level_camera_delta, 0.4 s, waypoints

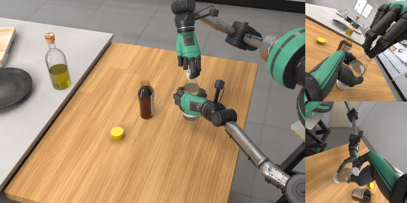R 101 814 1063, 0 100 1, 13 1 -99, 23, tips 15 26 124, 23 62 125, 6 66 125, -10 43 56, -22 42 51. L 99 904 1068, 9 34 94, 100 0 -10, 52, tips 16 -14 124, 21 -80 125, 4 -82 125, -13 -82 121, -28 -77 109. Camera 1028, -3 66 75, 100 5 0

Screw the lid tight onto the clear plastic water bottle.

R501506500500510500483t503537484i497482492m499480491r500500501l500499501 L500500500500500500485t501459487i499523495m500514497r501507500l500501500
